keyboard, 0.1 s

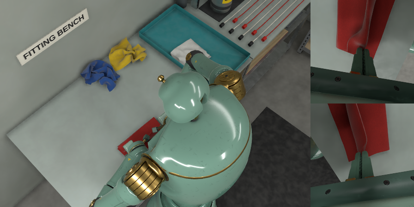R 44 1527 723, -27 93 24, -62 -36 70, 2. L -110 1531 583, -21 93 30, 62 36 -70, 3. Base. Camera 2330, 1 87 49, 100 -1 0

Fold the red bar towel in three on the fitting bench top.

R> r8 w1 l1 z2 L> a1 r9 w1 k1 z2
